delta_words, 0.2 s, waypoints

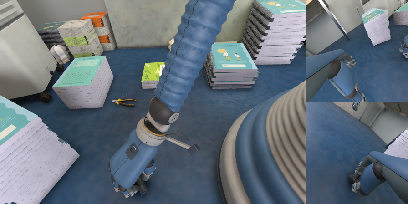R -113 572 161, -4 100 3, -81 -2 -59, 22, tips 27 50 198, 37 99 201, 7 96 200, -22 93 194. L -121 356 -228, 0 100 0, 99 0 -16, 154, tips 26 17 196, 37 -167 198, 7 -168 200, -22 -169 194. Camera 599, -8 71 69, 99 11 0

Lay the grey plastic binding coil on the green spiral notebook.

R right 6 down 1 away 3 tipaway 1 tipright 1 close 16t500507498i500494498m500499499r500498500 L right 0 tipaway 0
